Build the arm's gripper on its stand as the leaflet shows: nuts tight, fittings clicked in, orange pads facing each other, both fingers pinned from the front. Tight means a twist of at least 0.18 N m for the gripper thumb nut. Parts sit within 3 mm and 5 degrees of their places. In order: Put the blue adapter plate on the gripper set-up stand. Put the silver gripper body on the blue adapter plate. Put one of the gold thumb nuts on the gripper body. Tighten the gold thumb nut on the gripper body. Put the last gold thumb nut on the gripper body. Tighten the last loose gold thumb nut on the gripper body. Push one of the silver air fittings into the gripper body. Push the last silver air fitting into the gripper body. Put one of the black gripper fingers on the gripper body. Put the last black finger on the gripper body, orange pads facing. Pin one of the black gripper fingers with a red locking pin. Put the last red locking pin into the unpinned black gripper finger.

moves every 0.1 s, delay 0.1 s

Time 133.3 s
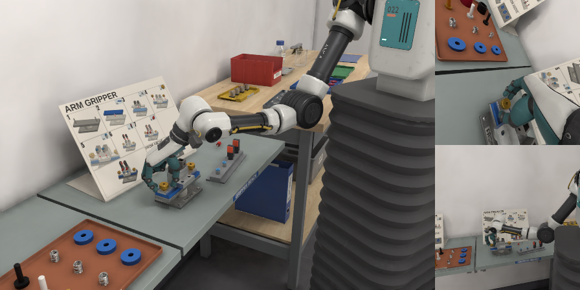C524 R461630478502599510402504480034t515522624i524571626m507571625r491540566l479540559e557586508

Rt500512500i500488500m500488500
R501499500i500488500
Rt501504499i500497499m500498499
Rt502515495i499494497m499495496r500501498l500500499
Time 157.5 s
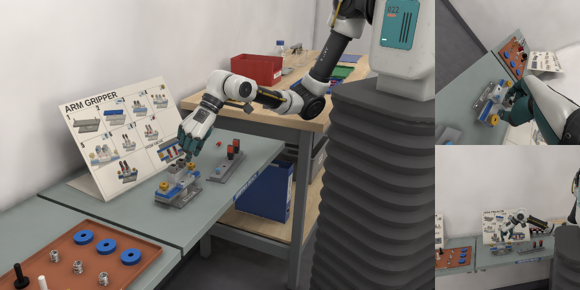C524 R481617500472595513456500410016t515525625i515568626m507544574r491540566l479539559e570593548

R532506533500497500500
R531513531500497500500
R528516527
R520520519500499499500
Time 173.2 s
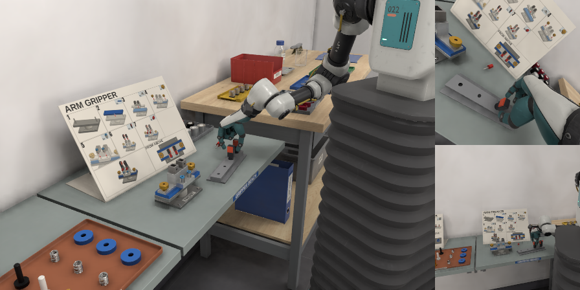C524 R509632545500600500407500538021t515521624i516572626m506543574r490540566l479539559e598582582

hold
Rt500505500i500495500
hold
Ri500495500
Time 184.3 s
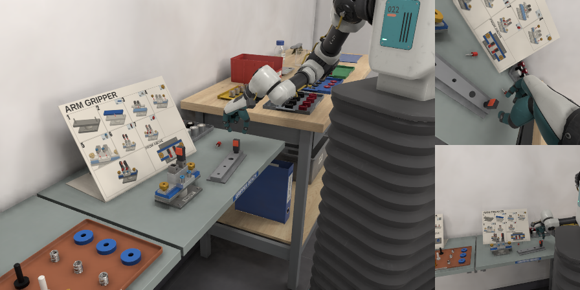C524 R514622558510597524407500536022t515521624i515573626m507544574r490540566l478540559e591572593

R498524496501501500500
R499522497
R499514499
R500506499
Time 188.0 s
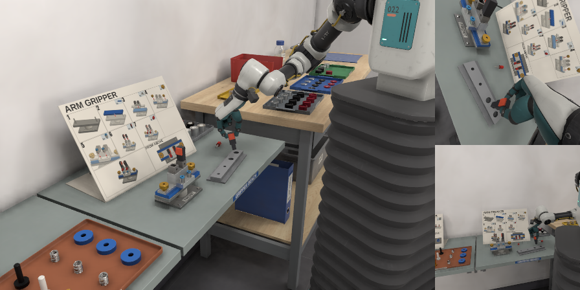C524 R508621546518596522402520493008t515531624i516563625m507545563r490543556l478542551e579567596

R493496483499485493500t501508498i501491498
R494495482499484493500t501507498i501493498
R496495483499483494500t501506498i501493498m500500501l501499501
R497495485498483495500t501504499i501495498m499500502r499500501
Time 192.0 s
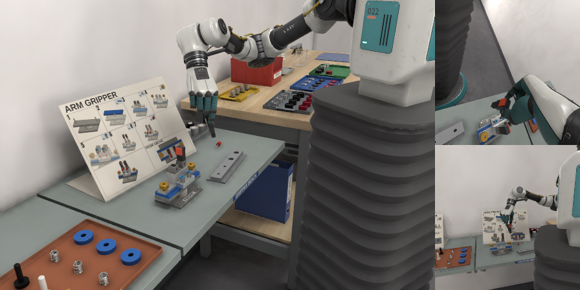C524 R490589494500600500528500404008t515531624i515563625m507545563r490543556l478542551e531558575

B537502500
B531502500
R503498500t501512497i502488497 B523501500
B513501500
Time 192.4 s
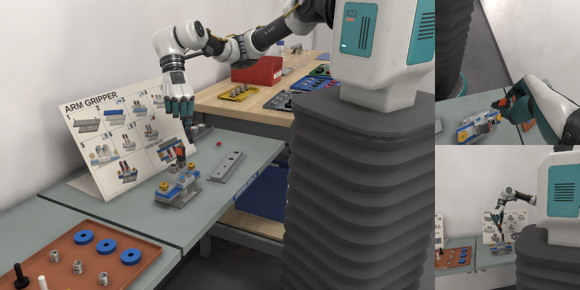C524 R476589485501600500528500404008t515531624i515563625m507545563r490543556l478542551e518557566

Rt501511497
Rt501509498i502490497
Rt500507498i501492497
Rt500506499i500494498
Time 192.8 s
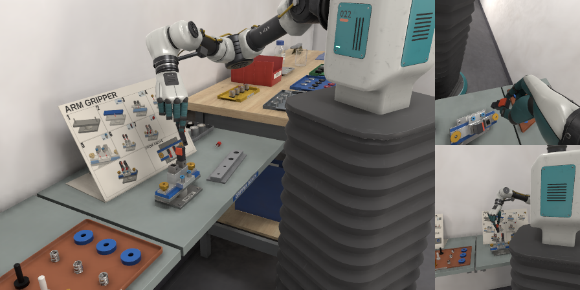C524 R474589483501600500528500404008t515531624i516563625m507545563r490543556l478542551e515556565

Rm500499501r500500501
Rt501509498i501491498
hold
Rr500500499
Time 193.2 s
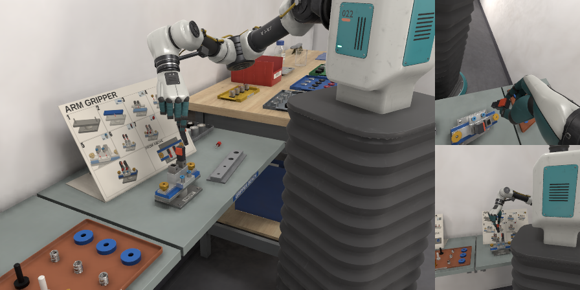C524 R474589484500600500528500404009t515530625i515563625m507544563r490543557l478542551e515557564

Rt501507498i501493498
Rt501505499i501495499m500500501r500499501l500499501
Rt501504499i501496499m500500502r500499502l501499502
R499501500500495502500t500503499i500497499m500500504r500499503l501499503
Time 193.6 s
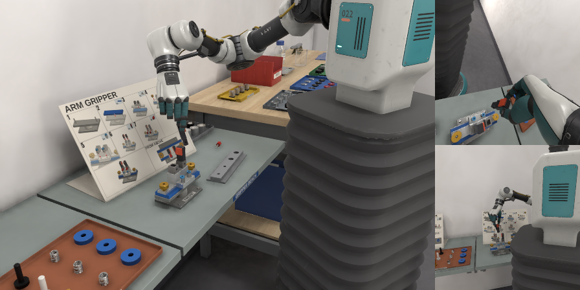C524 R474589484500600500528500404009t515530625i515563625m507544564r490543557l478542552e515557564

R497503502499489504500m500500504r500499503l501499503
R496504503498485505500m500500504r500499503
R495504503498483505500t500507498i501493498m500500502
R495505503497482505500t501511497i502489497m500500498r500501498l500501499
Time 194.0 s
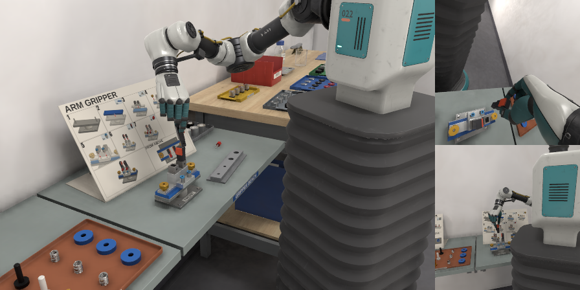C524 R473590485496600498541500409009t515530624i515564625m507544568r490541561l479540555e515559562

R496505504497482505500t501512497i502488497l500500498
R496505504497482505500t501513496i502487496m500500497r500501497l500501498
R496505504497483505500m500500497r500501497l500501498
R496505505496483504500t501511497i502489497l500501498
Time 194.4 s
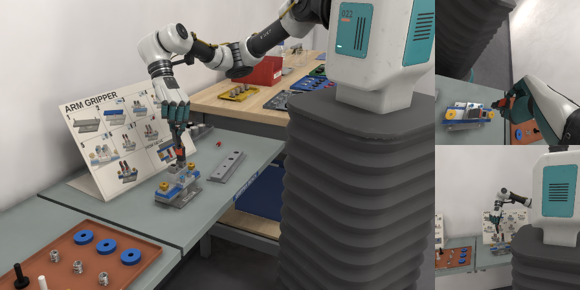C524 R470593486490599491563500423008t515531624i516563625m507544566r490542559l478540553e514563558

R496505505496483504500m500501498r500501498
R496508504496483504500t501510498i501490497
R496511504496484503500t501509498i501491497l500500499
R497517503497488502500t501508498i501492498
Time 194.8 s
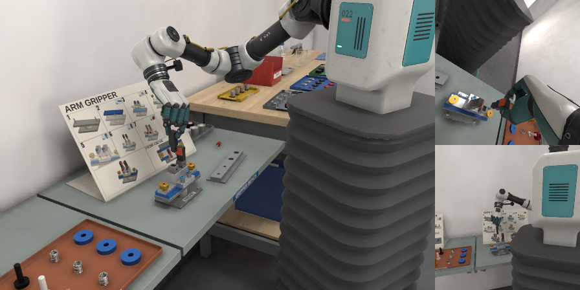C524 R468596488487598482581500441008t515531624i516563625m507545563r490543556l478541551e513565555

R499523501499493501500t501507498i501493498
R500517500500497501500i501494498m500500501r500499501l501500501
Rt500506499
R501499500t500507498m500499502r500499502l501499502
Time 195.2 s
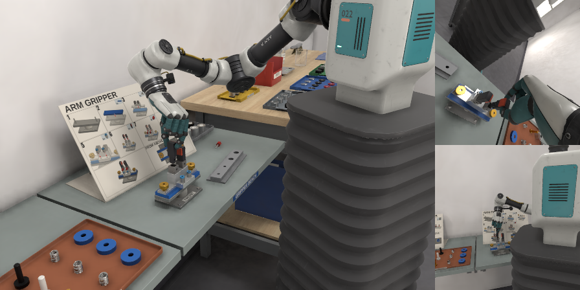C524 R467604489488597477587500451009t515530624i516563625m507545563r490543556l478541551e515571550

Rt501510497i501490497r500500501l500500501
Rt501512497i501488497m500500499r500500499
Rt502514496i502487496r500501498l500501499
R501498499i502486496
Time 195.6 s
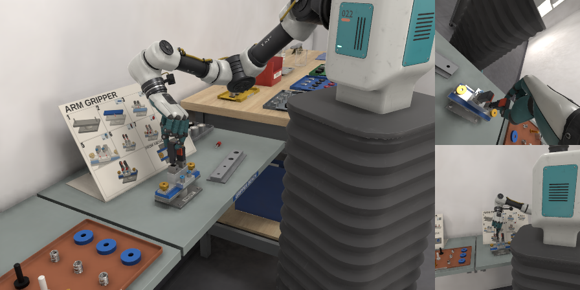C524 R467604489487597478587500451008t515531624i515563625m507544565r490542558l478541552e515571550

R501497499t501512497i501488497
Rt501511497i501489497m499500499l500500499
Rt501509498i502491498
Rt501507498i501493498
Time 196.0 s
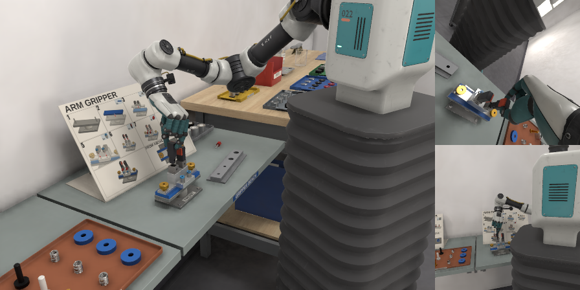C524 R467604489487597478587500451008t515531624i515563625m507545563r490543556l478542551e515571551

Rt501505499i501495499m500500501r500500501l501500501
R501500499501500499500t500503499i500496499m500500503r500499503l501499502
R501502499502500498500i500497499m500499505r500498504l501499503
R501504498503500497500t500502499i500497499m500499505r500499504l501499503
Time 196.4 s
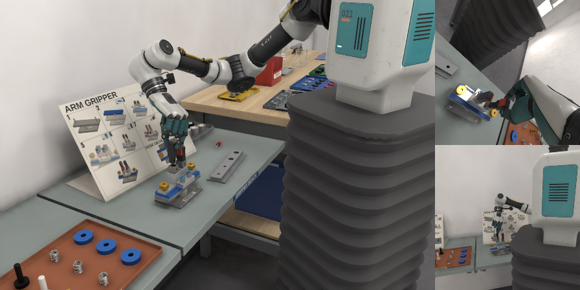C524 R467604489488597478587500451009t515530624i516563626m506544564r490543557l478541552e515571550

R501504498t500503500m500500504r500499503l500499503
R501503499t500506499i501494498
R501502500t501511497i502490497m500500499r500500499l500500499
Rt501510498i501491498m500500497r500500497l501501498
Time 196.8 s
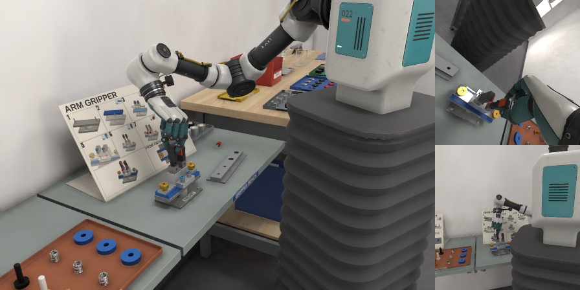C524 R467606489491598481587499451009t515530625i515563625m506544569r490541562l478540556e515573547

R501500499l501501498
R501499499m500500497r499501497l500501498
Rt500507498i501493498
Rt500505498i501495498m500501499
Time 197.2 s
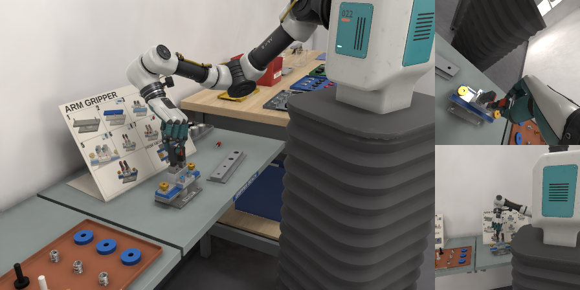C524 R467607489490598481587499451008t515531625i515563626m506544566r490541559l479541553e515574546

R501500499t500503499i500496499m500500501r500500501l500499501
R501502499501500500500i500497499m500500503r500500503l501499502
R501505499501501499500t501507499i501494499l501499502
R500506499t501508498i501492498m500500501r500500501
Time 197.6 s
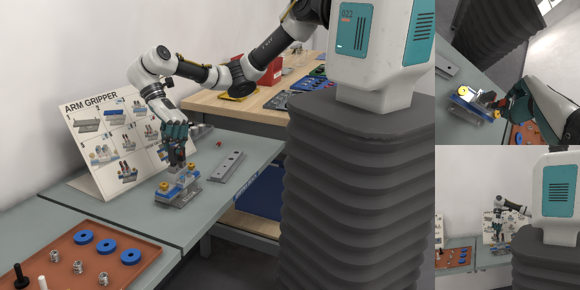C524 R467608489491598481587499451009t515530624i515564625m506544566r490542559l478540553e515574546

R500505499m500500499r500500499l500500499
R500503499t501505499i501494499
R501502500t500504499i501495499
Rt500503499i501496499m500500502r500500501l500500501
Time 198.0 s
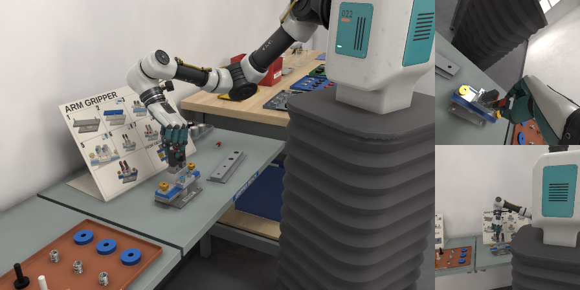C524 R467611489491598481587498450008t515531624i515563626m506544566r490542559l478540554e516576544

Rt500503499i500497499r500500502l501500502
Rt500503499m500500503r500499503l501500502
Rt500504499i500496499m500500503l501499502
Rt500502500i500498500m500500501r500500501l500500501
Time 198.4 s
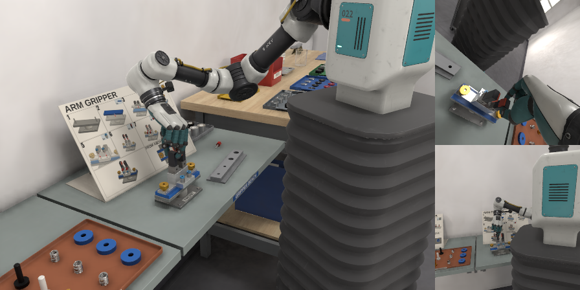C524 R467611489491598481587498450009t515530624i515564626m507544568r490541561l479540555e516576544

Rt500501500i501500500m500500498r500501499l500500499
Rt500498500i500502500m500500498
Rt500496500i500504500
Rt500491500i499509500m500500501l500500501
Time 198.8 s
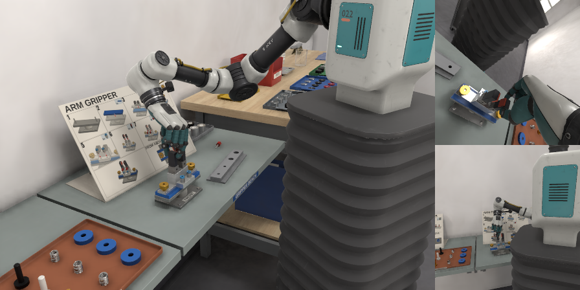C524 R467611489491598481587498450011t515528625i516565626m507544568r490542561l479540555e516576545

Rt500493500i500507500m500500502r500500502l500500502
Rt500496500r500499503l500499502
Rm500500504r500498503l501499502
Rm500500504r500499503l500500502
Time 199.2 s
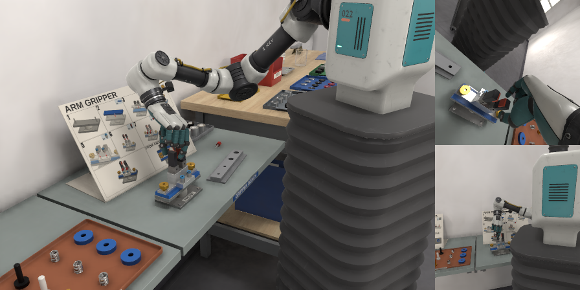C524 R467611489491598481587498450022t515521625i515573626m507543570r490541563l478539557e516576544

Rl500500502
R500495499
R501486499i499499500
R501477499
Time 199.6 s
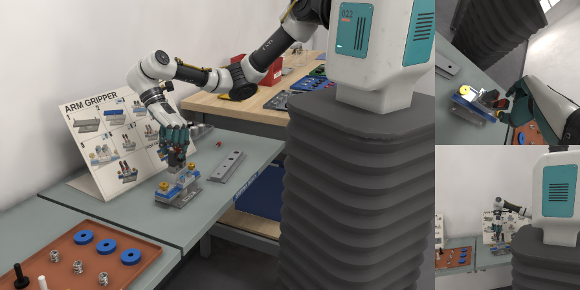C524 R467610489491598481587498450022t515521625i515573626m507543574r490540566l478539559e516576545

R501471499
R501474499
R501486499
R501495499
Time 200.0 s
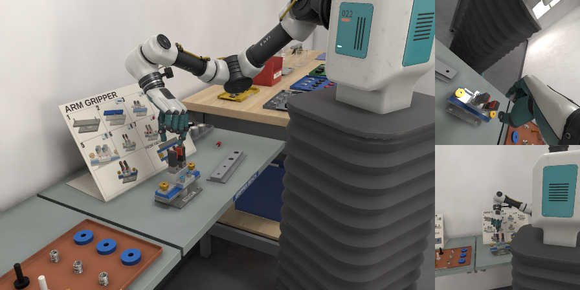C524 R467600489491598482587499450022t515521625i515572626m507543574r490540566l478539559e513571548

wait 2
Ri500501500
Rt500494501i500509501
Rt500482501i500520501
Rt500473500i500526499
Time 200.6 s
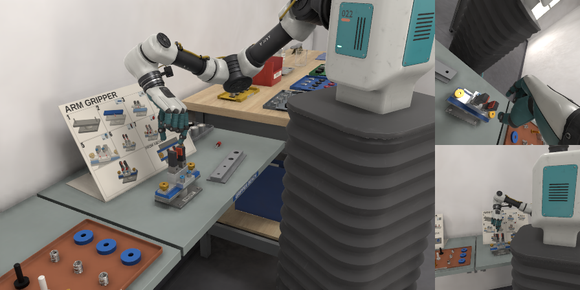C524 R467600489491598481587498450025t515520625i515575626m507543574r490540566l478539559e512570548

Rt501474497i501522496
hold
Rt500493498
hold
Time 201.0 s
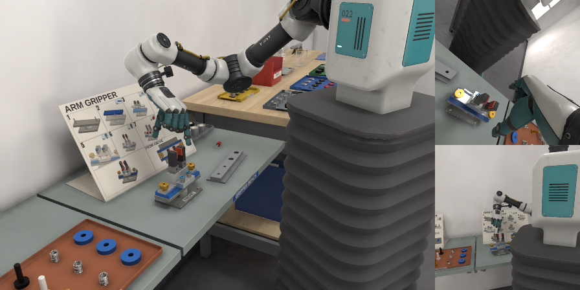C524 R467600489491598481587498450069t515489623i515601625m507543574r490540566l478539559e512570548

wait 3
R501497499t500508502i500497500
R501495499t500516500i500489500
Rt500516498
Rt500512493i500494497
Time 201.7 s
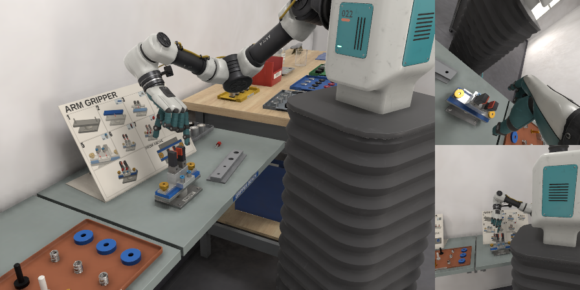C524 R467599489491598481587498450058t515496624i515595627m507543574r490540566l478539559e512570548

Rt501512486i500491486
Rt501510486i501489482
Rt501511490i501491486
Rt501511496i501491495 B497499500
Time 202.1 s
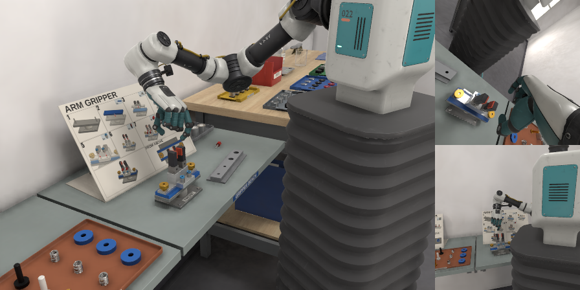C524 R467599489491598481587499450033t516514611i516580613m507543574r490540566l478539559e512570548

Rt500506498i501491499 B490496500
Ri500495500 B481493500
Ri500497500 B472489499
B464486499
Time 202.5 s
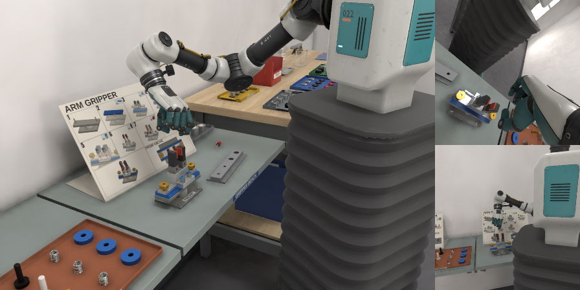C524 R469599491491598482587498450019t517523606i517570608m507543574r490540566l478539559e515570552

Rt500503500 B458484499
Ri501496498r500500499 B454483499
Rt500501500i500499500r500500501 B453482499
Rt501503499i501496499m500500499r500500499l501500499 B454482500
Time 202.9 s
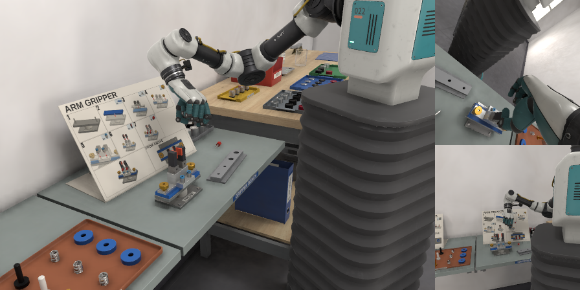C524 R481599508491598481587499450015t516525606i517567607m507543574r490540566l478539559e526569567

Rt501500500i500502501m500500501r500500501l501500500 B457484500
B462486499
Rt500499501 B469488499
B477491499
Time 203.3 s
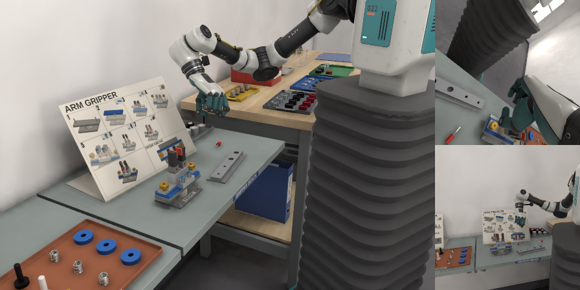C524 R494599524491598481587499450014t517526606i518567607m507543574r490540566l479539559e539570582

B487495500
hold
hold
hold
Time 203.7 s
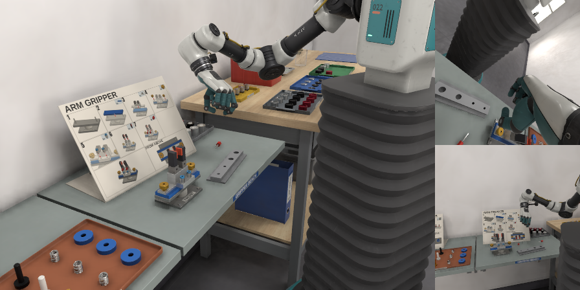C524 R498599530491598481587499450015t517526607i518568608m507543574r490540566l479539559e543570587

hold
hold
R502498502
hold
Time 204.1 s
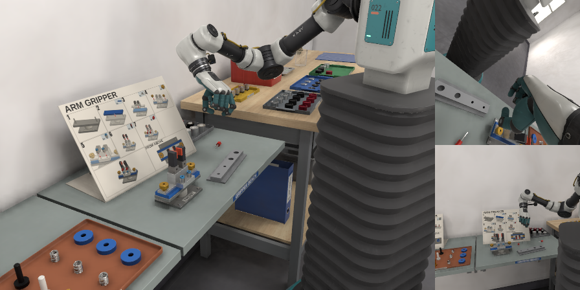C524 R497599528491598482587498450015t517526607i518568608m507543574r490540567l479539559e543570588

hold
hold
R501508513499499501500
R502517529497497502500
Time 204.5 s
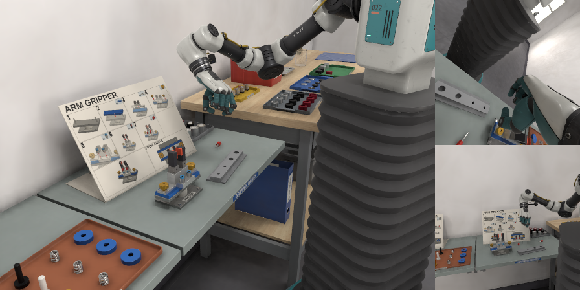C524 R498599529491598482587498450015t517526607i518568608m507543574r490540567l479539559e543570588

R503523540496496503500
R503524542495496503500
R503525543495496503500
R503525543495496503500
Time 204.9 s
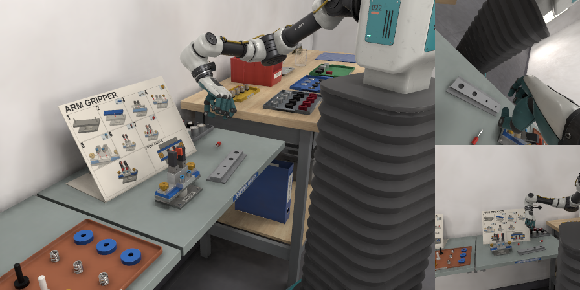C524 R498608543489596476589499454015t517526607i518568608m507543574r490540567l479539559e547560603

R503525542496496503500
R502525542496496503500
R502525542495496502500
R502526542495496502500
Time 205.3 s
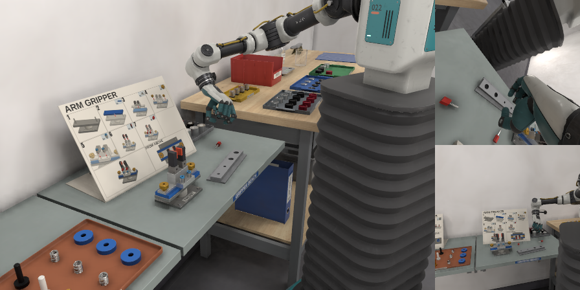C524 R498619562486594468592500460015t517526607i518568608m507543574r490540567l479539559e551549612

R503527538496496502500
R502528533497497502500
R501529521498498502500
R501527510
